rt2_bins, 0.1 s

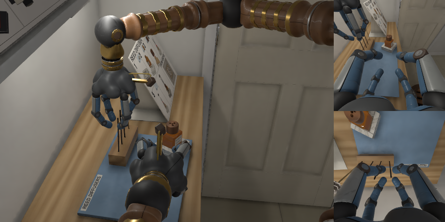R 707 -197 176, 0 0 -100, 58 82 0, 33, tips 0 -28 179, 25 0 179, 0 25 179, -25 0 179. L 503 -59 186, 21 -89 -41, -62 -44 65, 60, tips 0 40 179, 40 0 179, 0 -40 179, -40 0 179. Camera 269 619 787, 27 -80 -53, -94 -33 2

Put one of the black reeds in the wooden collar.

0 127 129 128 128 128 128 217 128 129 127 125 128 127 128 125 127 131 128 127 128 128 128 128 128 128 176 128 128 128 128 128 128 128 128 128 128 128 128
